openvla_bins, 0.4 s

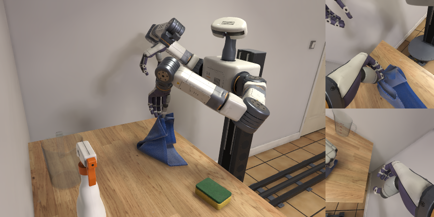R -51 -170 1091, -4 92 38, -98 5 -21, 32, tips 15 23 125, 21 70 125, 4 70 125, -13 71 122, -28 73 109. L 1 25 955, -1 96 29, 27 28 -92, 0, tips 15 -39 125, 21 -54 126, 4 -52 126, -13 -47 122, -28 -49 109. Camera 521, 4 -93 -38

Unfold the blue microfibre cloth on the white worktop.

128 128 128 128 128 128 86 128 128 128 128 128 128 128 128 128 128 128 128 128 128 128 110 135 192 106 127 121 0 128 128 128 128 128 128 128 128 128 128 128 128 128 128 128
